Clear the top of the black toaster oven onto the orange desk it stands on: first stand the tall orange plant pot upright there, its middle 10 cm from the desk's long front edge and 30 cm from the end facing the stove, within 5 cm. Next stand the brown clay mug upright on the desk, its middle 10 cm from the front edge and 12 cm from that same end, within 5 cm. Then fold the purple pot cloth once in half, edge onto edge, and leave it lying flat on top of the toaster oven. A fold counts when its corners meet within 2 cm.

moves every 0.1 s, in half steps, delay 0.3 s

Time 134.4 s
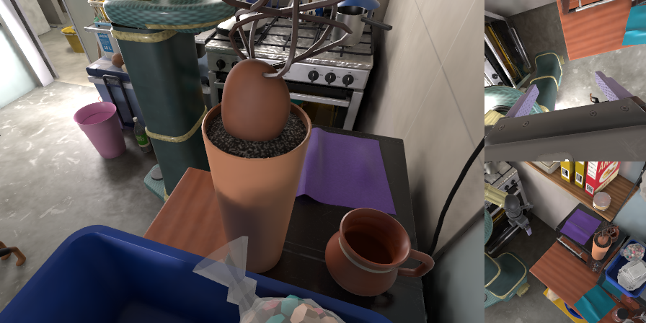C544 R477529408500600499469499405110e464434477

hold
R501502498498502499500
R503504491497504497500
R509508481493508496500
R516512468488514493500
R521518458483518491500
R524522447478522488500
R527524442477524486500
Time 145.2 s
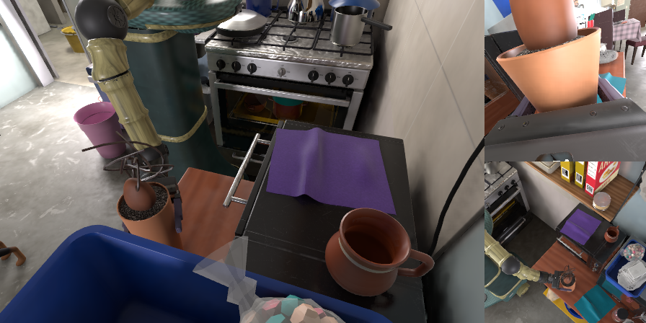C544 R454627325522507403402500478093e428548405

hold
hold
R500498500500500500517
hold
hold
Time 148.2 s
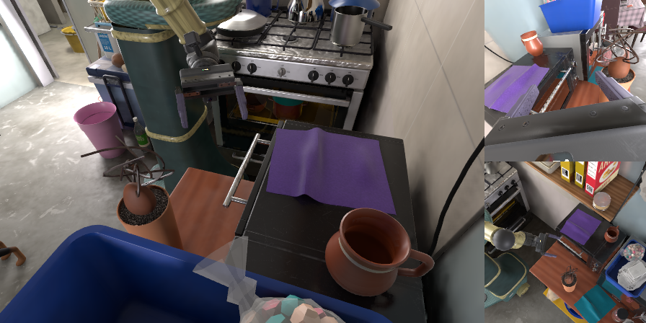C544 R489581361521529406402500479110e443495406

R567480424506492500500
R564478422504492501500
R563480423505492503500
R564480422507492502500
R564480422506494500500e538514493
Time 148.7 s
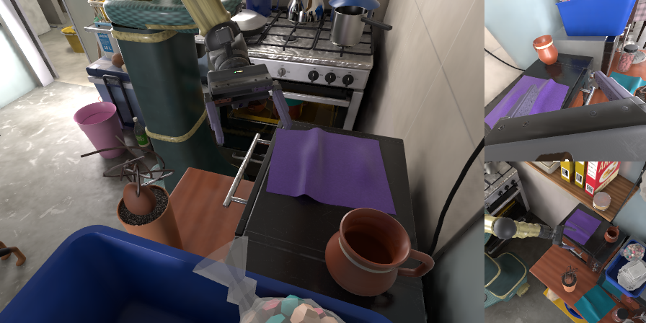C544 R507575343526534410404500472110e453487408

R557482431504494501500e535518492
R547486442502494501500e534518494
R535490458502496501500e528516496
R521494473502498501500
R511496486
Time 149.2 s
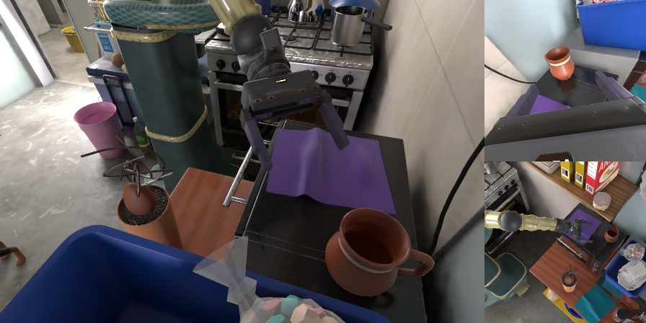C544 R525569320532539414406500466110e465489407

hold
hold
R498502499
R500504494
R504508484
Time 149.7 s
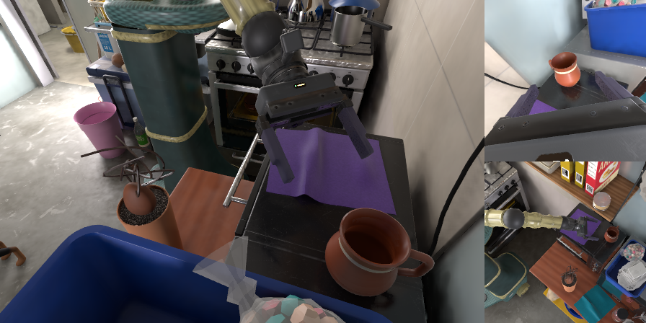C544 R530568315533541415407500464110e469491407

R510518472
R515524460
R519526453
R522526448
R523528443
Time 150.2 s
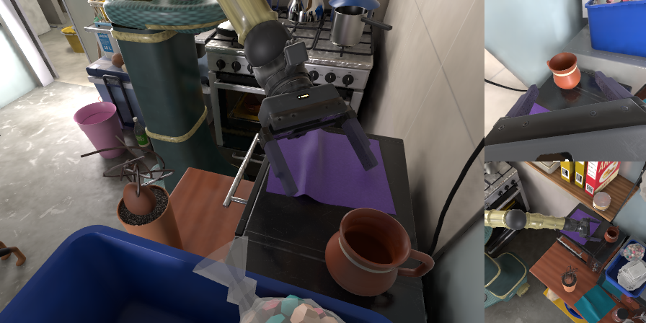C544 R531570311533541415407500464110e471495405

R522528441
R519524446
R517520457
R512512471
R507506483
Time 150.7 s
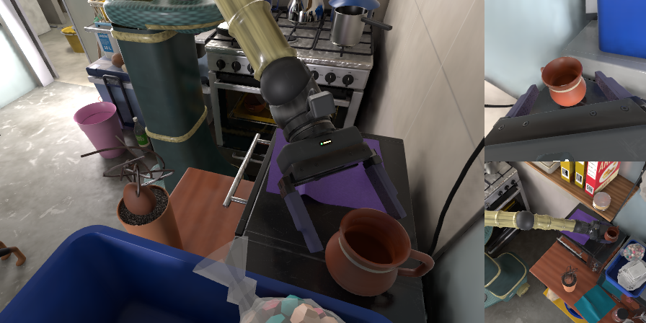C544 R537579295532541415407500464110e481512402

R503502491
hold
hold
R498498501500500500460
R498498501500498500460
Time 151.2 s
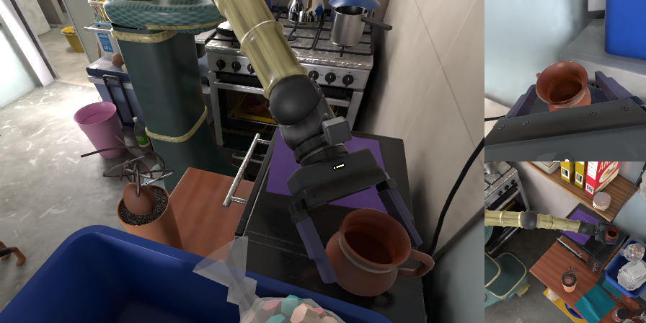C544 R540582289532541415407500464110e489524402

R500498500500500500460
R500500500500500500460
R501500502500500500490
R500500500500500500490
R500498500500500500490
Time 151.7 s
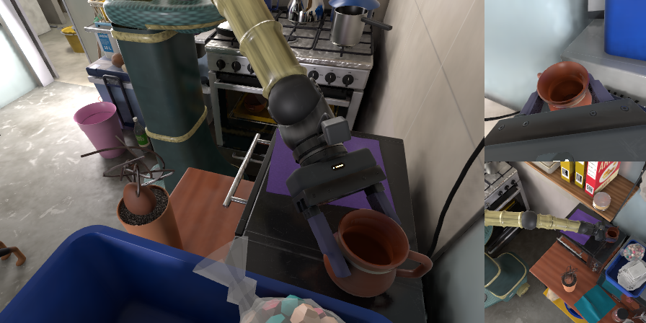C544 R540582289533541415407500464074e488524402

R499492502
R497484505
R496468507
R495458512
R497462509
R498476507
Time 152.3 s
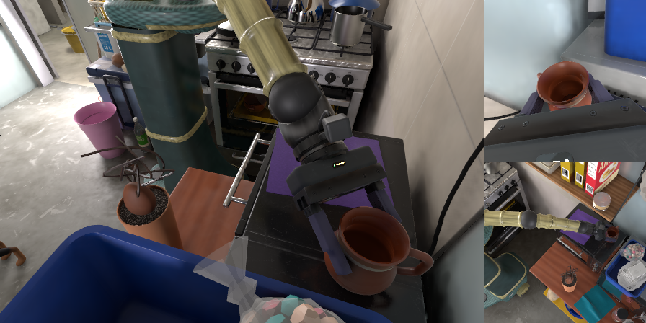C544 R540581289533541415407500464074e488522402

hold
R500496500
hold
hold
hold
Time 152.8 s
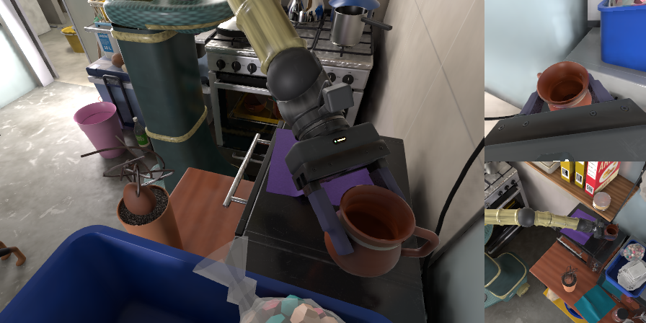C544 R539573291533541415407500464074e486513403

hold
hold
R501498502
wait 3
R492498509
R482498518
R468496533
R458494548
R446496564e419446501
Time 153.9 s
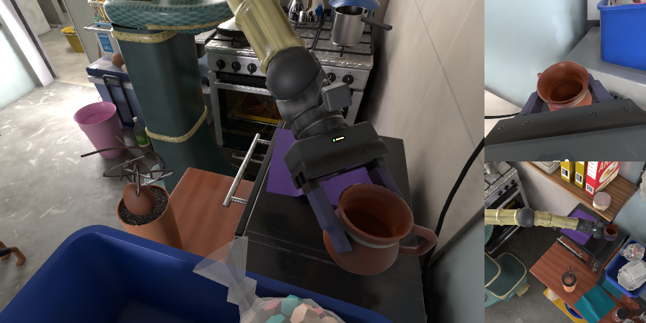C544 R539573292533541415407500464074e485512403

R437496577
R432496581
R430496581
R430498581
R430498579e429464521
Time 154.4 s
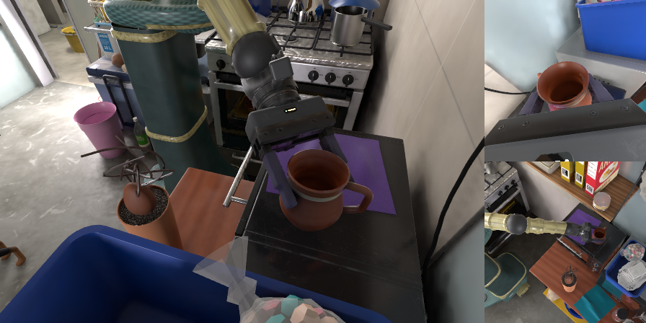C544 R524572309533541415407500464074e467499403

R430498579e432468523
R430498581e437468525
R430498581e439470527
R432498579e442474528
R432498579e442478530
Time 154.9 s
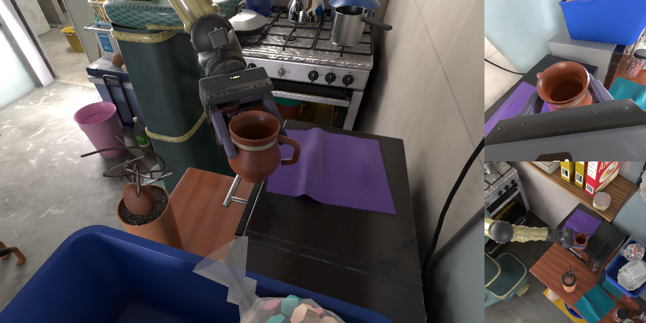C544 R505572331533540415407500464074e448487409

R430500579e442482530
R430506579e446488529
R431516577e468488520
R436534571e494500502
R442554563e503524482
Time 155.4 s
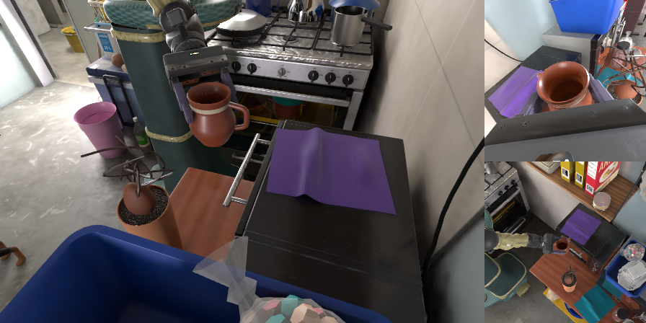C544 R487571353533540415407500464074e432480417

R454574549e488560468
R465588536e472590462
R475598522e472606462
R486602510e480614466
R493604504e487612470
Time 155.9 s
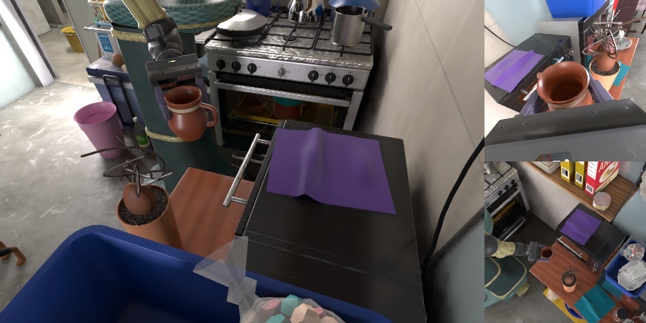C544 R472585370533540415407500464073e427484416

R493604504e491610478
R493604504e495608485
R494602502e501602489
R494600502
R495598504
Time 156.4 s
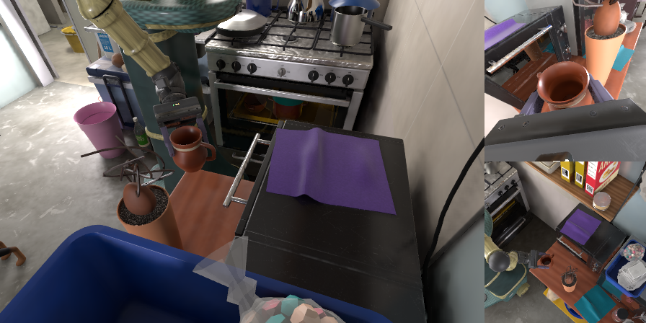C544 R468611373533540415407500464073e421515407

R495584504e502582506
R496566501e500560506
R496546501e502544506
R499534502e506534505
R501526502e503522503
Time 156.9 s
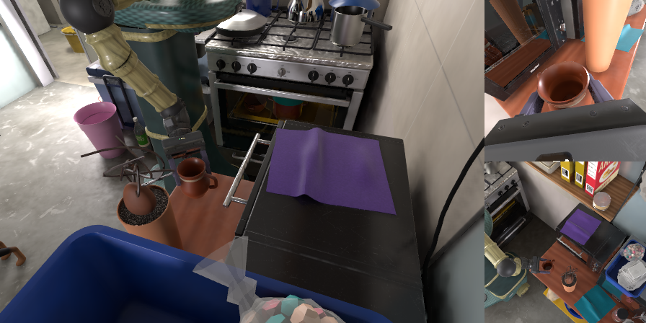C544 R467640373533540415407500464073e422542407

R500518500e501518504
R500510500
hold
hold
hold
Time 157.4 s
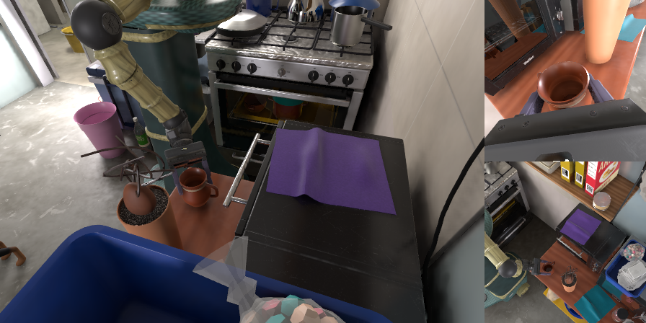C544 R467649373533540415407500464073e423551408

R500502500
R500506500500500500536
hold
hold
hold
hold
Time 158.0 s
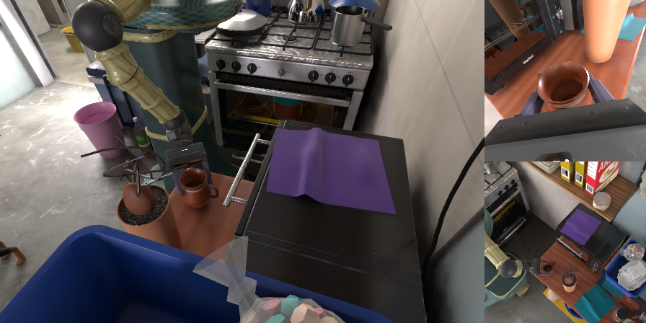C544 R467649373533540415407500464086e423552408

R499490502
R496478507
R494458514
R493438519500502500500
R495416518500506500500e501428489
